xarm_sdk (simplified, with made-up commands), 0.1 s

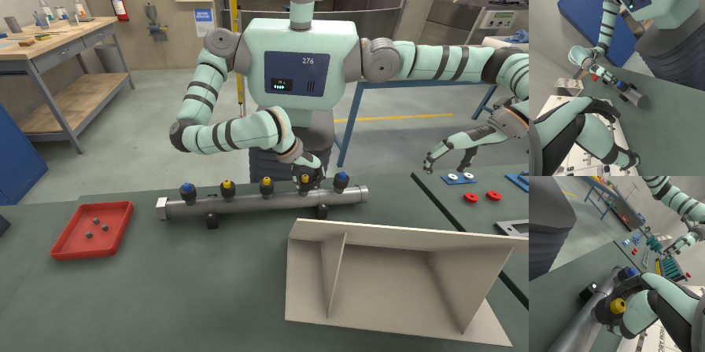R 386 69 105, 0 0 -100, -28 96 0, 25, tips 2 21 103, 21 58 105, 6 58 105. L 369 374 188, 0 0 -100, -17 98 0, 60, tips 12 -3 105, 20 -76 105, 6 -76 105. Base. Camera 860 45 528, -75 -13 -65, -18 98 0
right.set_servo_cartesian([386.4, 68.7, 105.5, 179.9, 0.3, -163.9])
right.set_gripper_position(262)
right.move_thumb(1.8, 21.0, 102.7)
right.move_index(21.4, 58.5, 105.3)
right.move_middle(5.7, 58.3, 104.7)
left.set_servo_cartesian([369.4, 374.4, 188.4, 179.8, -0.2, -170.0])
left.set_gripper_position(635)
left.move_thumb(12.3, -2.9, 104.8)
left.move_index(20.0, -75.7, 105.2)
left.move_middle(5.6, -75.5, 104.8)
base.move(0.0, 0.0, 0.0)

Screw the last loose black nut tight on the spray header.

right.set_servo_cartesian([383.4, 67.0, 106.3, 180.0, 0.3, -164.3])
right.set_gripper_position(105)
right.move_thumb(13.4, 37.5, 98.3)
right.move_index(18.8, 49.0, 102.8)
right.move_middle(5.1, 51.2, 102.1)
left.set_servo_cartesian([368.2, 373.9, 189.0, 179.8, -0.2, -170.0])
left.move_thumb(12.1, -2.5, 104.3)
left.move_index(20.0, -75.4, 105.1)
left.move_middle(5.7, -75.1, 104.9)
base.move(-0.1, -0.1, 0.0)
